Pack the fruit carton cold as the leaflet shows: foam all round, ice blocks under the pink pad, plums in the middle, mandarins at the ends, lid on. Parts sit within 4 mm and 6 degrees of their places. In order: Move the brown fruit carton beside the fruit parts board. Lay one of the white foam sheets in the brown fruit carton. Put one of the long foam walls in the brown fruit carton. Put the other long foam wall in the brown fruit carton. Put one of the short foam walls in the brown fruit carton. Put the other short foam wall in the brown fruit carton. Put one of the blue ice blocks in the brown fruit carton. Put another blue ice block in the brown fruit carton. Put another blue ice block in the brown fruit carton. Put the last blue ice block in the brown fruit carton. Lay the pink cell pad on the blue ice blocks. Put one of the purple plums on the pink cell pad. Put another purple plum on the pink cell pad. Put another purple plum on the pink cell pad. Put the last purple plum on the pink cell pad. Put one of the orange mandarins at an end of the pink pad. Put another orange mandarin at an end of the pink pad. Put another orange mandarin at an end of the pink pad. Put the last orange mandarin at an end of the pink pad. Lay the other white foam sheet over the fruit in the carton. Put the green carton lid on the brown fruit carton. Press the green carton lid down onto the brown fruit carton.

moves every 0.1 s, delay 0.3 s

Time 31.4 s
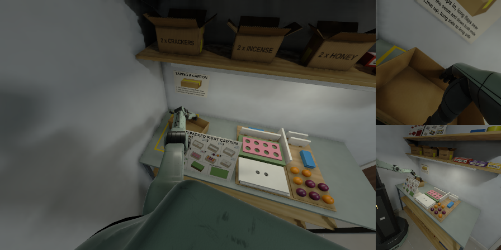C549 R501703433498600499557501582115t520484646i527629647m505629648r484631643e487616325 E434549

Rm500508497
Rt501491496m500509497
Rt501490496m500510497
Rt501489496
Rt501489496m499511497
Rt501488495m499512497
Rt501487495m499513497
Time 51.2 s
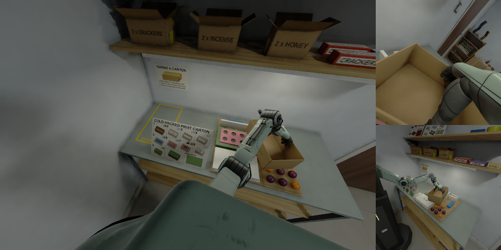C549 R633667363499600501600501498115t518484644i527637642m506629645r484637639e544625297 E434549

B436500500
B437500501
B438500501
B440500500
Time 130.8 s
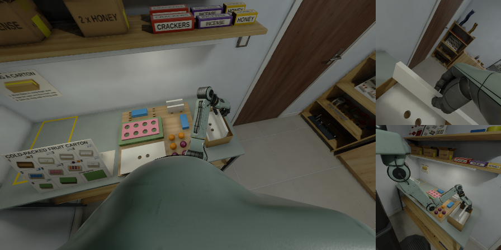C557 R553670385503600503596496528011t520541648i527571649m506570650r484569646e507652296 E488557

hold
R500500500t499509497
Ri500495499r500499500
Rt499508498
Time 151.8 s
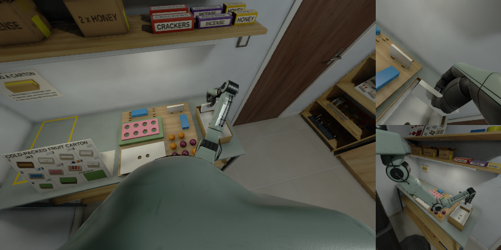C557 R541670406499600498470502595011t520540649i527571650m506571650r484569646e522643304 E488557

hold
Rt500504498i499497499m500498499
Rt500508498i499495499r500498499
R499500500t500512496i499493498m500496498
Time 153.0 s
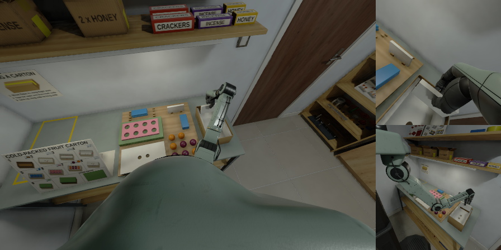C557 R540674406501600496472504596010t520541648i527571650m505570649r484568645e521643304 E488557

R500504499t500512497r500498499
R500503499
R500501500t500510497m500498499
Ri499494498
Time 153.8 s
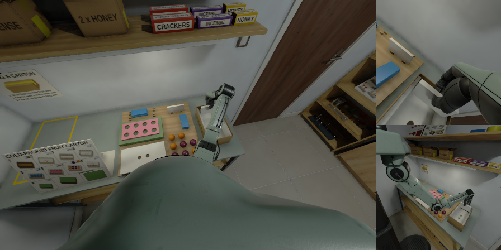C557 R540676406501600495473506596010t520541648i527571650m505570649r484568645e520644304 E488557

hold
R500500499501499501500i500496499
R500501499t500508498i500495499
R500501500500500501500t500510497i500493498m500498499
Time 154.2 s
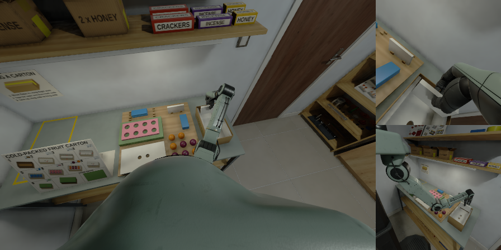C557 R540676406501600495473505596011t520540648i527571650m505570650r484569645e521644304 E488557

R500503500500500501500
R500505500501499501500
R499508499
R499508499
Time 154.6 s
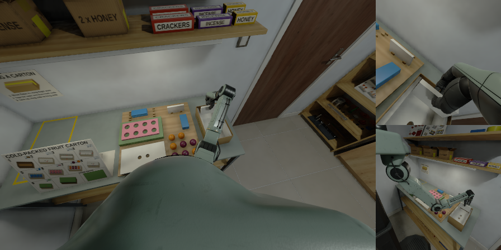C557 R540677406500600496472504596011t520541648i527571650m505570650r484568645e521644303 E488557

R500508500
R500506500
R500504500
hold
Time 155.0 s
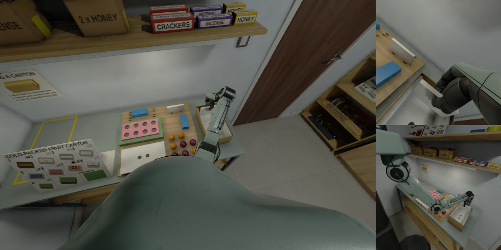C557 R540680406499600497471503596010t520541648i527571650m505570649r484568645e521645302 E488557

hold
hold
R501505500
R501511500
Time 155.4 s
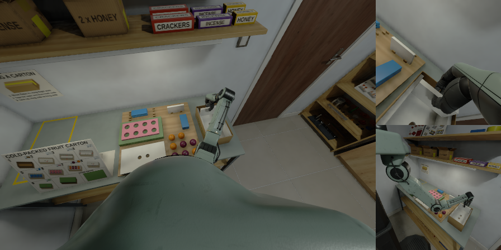C557 R540682406499600497471503596010t520541648i527571650m505570649r484568645e521645302 E488557

R500515500501499501500
R500517500502499501500
R501518500502500500500
R501516499502500500500
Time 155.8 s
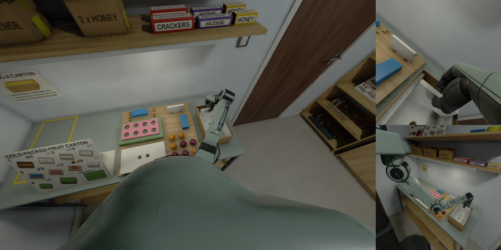C557 R540685406499600497471502596010t520541648i527571650m505570649r484568645e521645302 E488557

R500512499
R499508500
R500505500
R500504499
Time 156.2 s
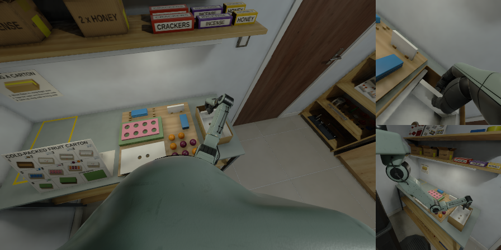C557 R540692406498600499470500595010t520541648i527571650m505570649r484568645e520647300 E488557

R500502500
hold
R500500500
hold
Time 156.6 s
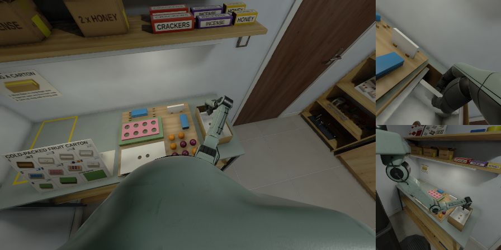C557 R540694406498600500470500595010t520541648i527571650m505570649r484568645e520647299 E488557

Rt499507499i500495499
Rt500502500i500498500m500499500
Rt500499500i500501500m500501500r500501500
hold
Ri500501500m500501500r500502500
Rt500499500i500501500m500502500
Rt500497500i500503500m500503500r500503500
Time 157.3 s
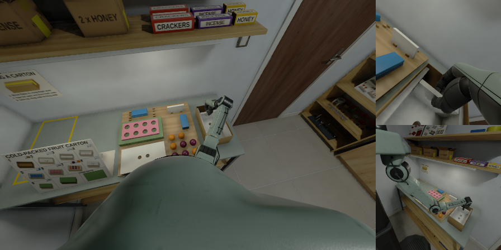C557 R540694406498600500470500595012t520539649i527571650m505570650r484569645e520647299 E488557

Rt500496500i500504500m500504500r500503500
Rt500497500m500504500r500504500
Rt500499500r500506500
hold
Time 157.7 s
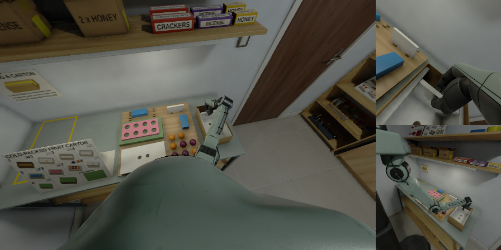C557 R540694406498600500470500595015t520538648i527573650m505573650r484571645e520647299 E488557

hold
R500499500
R500497500
R500495500
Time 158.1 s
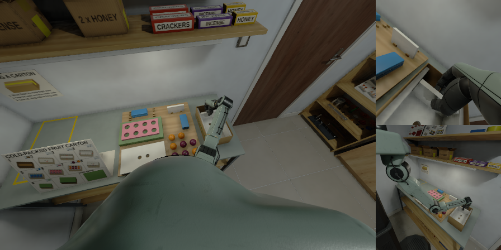C557 R540695406498600500470500595022t519535648i527576650m505577650r484577645e520647299 E488557

R500494500
R500493500
R500490500
R500488500
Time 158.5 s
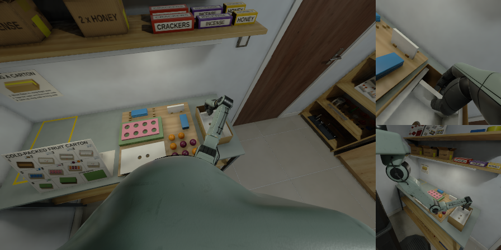C557 R540693406498600500470499595022t519536648i527576650m505577650r484578646e520647299 E488557

R500485501
R500484501
R499487500
R499491499
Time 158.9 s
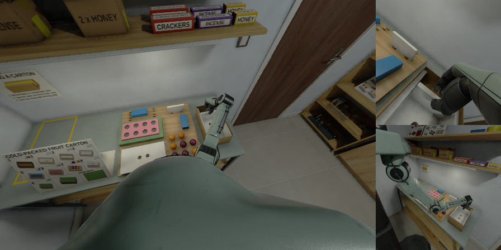C557 R540689406498600500470499595022t519536648i527576650m505577650r484578646e520647299 E488557

hold
hold
hold
hold
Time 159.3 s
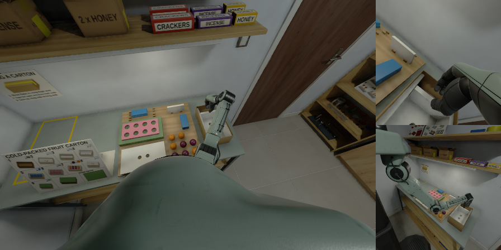C557 R540683406498600500470499595022t519536648i527576650m505577650r484578646e521646300 E488557

R500499501501500500500t500498500i500502500m500502500r500501500
R500498502503500501500t500495500i500505500m500505500r500504500
R500498504506501502500t500492500i500508500m500508500r500508500
R500498505507502502500t500490500i500510500m500510500r500510500
R501497504507502501500t500489500i500511500m500511500r500511500
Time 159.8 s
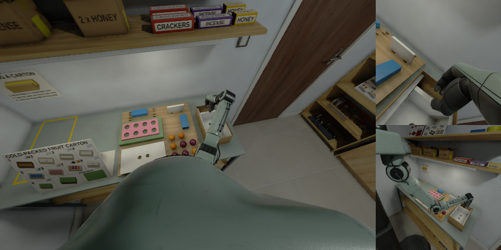C557 R540683406498600500470499595022t519535648i527577650m505577650r484578646e521646300 E488557

R500496504508501501500t500488500i500511500m500511500r500511500
R500498505508501502500t500488500i500511500m500511500r500511500
R500498505508502502500t500488500i500511500m500511500r500511500
R500498505507502502500t500489500i500511500m500511500r500511500
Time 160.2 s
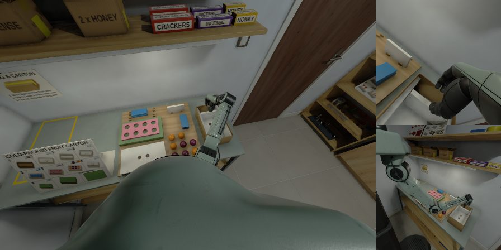C557 R540682409496599510472489595044t519525648i527588650m505588650r484589646e520648298 E488557

R499498505507502502500t500489500i500511500m500511500r500511500
R499498506508502502500t500489500i500511500m500511500r500511500
R500498505508501502500t500488500i500511500m500511500r500511500
R500498504506501501500t500490500i500509499m500509500r500509500
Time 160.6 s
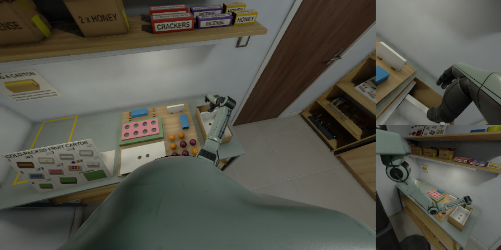C557 R540681411493597521475478594072t519510649i527602650m505602650r484603646e520650294 E488557

R500500502504501501500
R500505501i500502500
R500511500
R500516500
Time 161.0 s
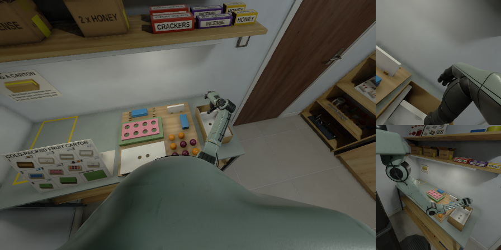C557 R540680414491594532478467592100t519496649i527616650m505616650r483617646e519652292 E488557

R500521500
R500525501
R500526501
R500525500
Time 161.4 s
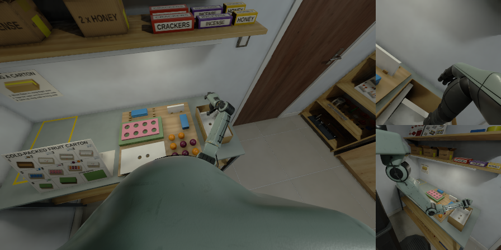C557 R540684414491594533478465591105t519494649i527618650m505618650r483619646e519652291 E488557

R500522499
R500517499
R501512500
R500509500
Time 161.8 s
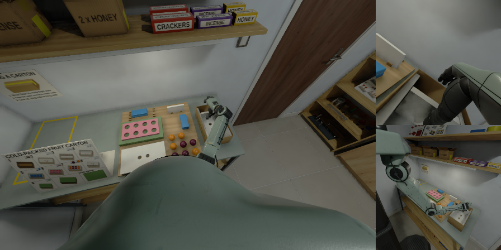C557 R540695414491594533478465591105t519494649i527618650m505618650r483619646e518652290 E488557

R500506500
R500504500
R500501500
hold
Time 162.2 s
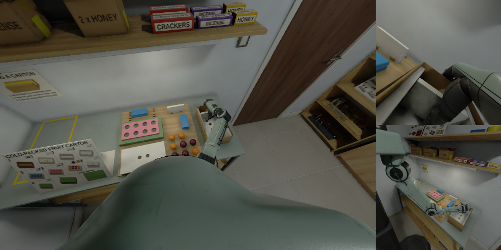C557 R540701414491594533478465591105t519494649i527618650m505618650r483619646e519652291 E488557

hold
R499500503
R498500505
R498500507
R498500507
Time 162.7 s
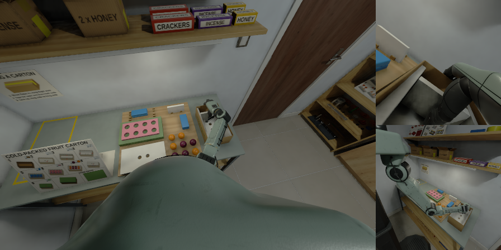C557 R540702414491594533478465591105t519494649i527618650m505618650r483619646e519652291 E488557

R498500507
R498499507
R498499507
R498499507
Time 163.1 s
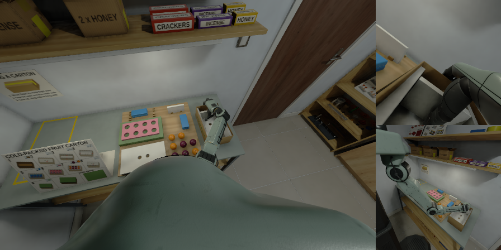C557 R539702417491594533478465591105t519494649i527618650m505618650r483619646e519651293 E488557

R498500507
R499500507
R499500508
R498500507
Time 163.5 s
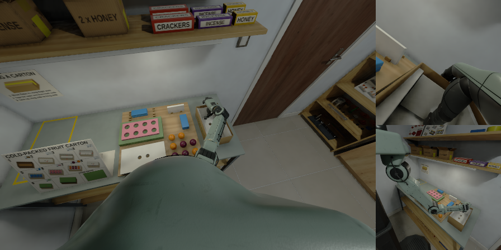C557 R539702421491594533478466591105t519494649i527618650m505618650r483619646e519649296 E488557

R498499507
R498499507
R498499507
R498501506
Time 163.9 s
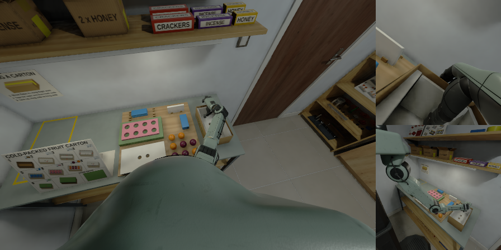C557 R538702424491594533478466591105t519494649i527618650m505618650r483619646e520647299 E488557

R498500506
R498500506
R499500504
hold
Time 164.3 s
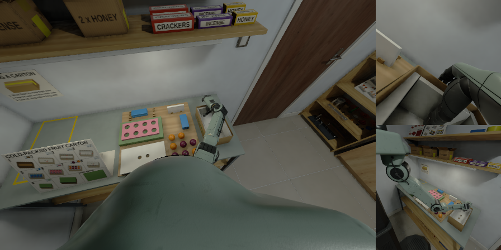C557 R537702427491594533478465591105t519494649i527618650m505618650r483619646e520645302 E488557

hold
Rt501501500
Ri500499500m500498500r500499500
R501499496i500496500m500495500r500496500
R502496492i500493500m500491500r500492500
R502489491i500490500m500489500r500490500
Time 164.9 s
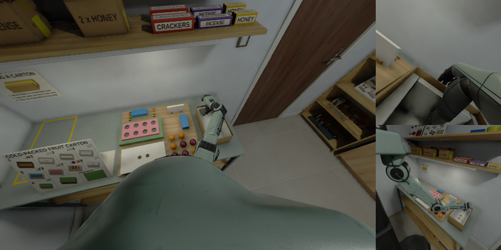C557 R537702428491594533478465591105t519493649i527618650m505618650r483619646e520644304 E488557

R502481494i500490500m500489500r500489500
R501474497i500490500m500489500r500489500
R501467498i500490500m500489500r500489500
R500463498i500490500m500489500r500489500
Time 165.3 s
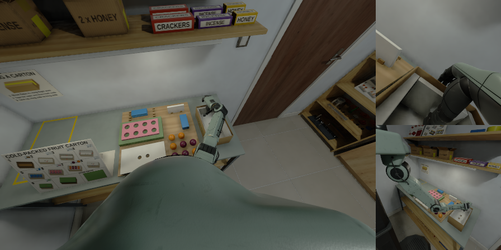C557 R537700426491594534478465591096t520494649i527610650m505609650r483611646e520646300 E488557

R497462497i500489500m500489500r500489500
R489464498498500500500i500489500m500490500r500489500
R478469499496500499500i500495500m500495500r500495500
R464483500494500499500i500495500m500497500r500495500
